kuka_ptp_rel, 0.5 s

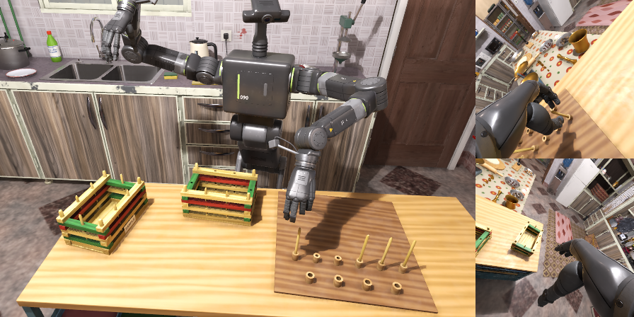R joints 147 76 -86 101 -85 114 -148, 310 -427 503, 0 0 -100, 99 -14 0, 96, tips 15 -12 123, 21 106 124, 4 106 125, -13 107 122, -28 104 102. L joints 106 42 -114 84 75 -49 48, 608 239 172, 0 0 -100, -100 6 1, 24, tips 15 -27 124, 24 -67 125, 6 -67 125, -10 -41 66, -21 -39 60. Torso joints 351. Base. Camera 1331 257 806, -82 -21 -54, -26 97 2

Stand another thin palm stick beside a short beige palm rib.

R: PTP_REL {A1 0.02, A2 -0.05, A3 0.02, A4 -0.04, A5 0.01, A6 0.04, A7 0.00}
L: PTP_REL {A1 -1.41, A2 -0.25, A3 0.01, A4 -5.88, A5 4.21, A6 2.36, A7 -6.90}
L: GRIP(24.2)
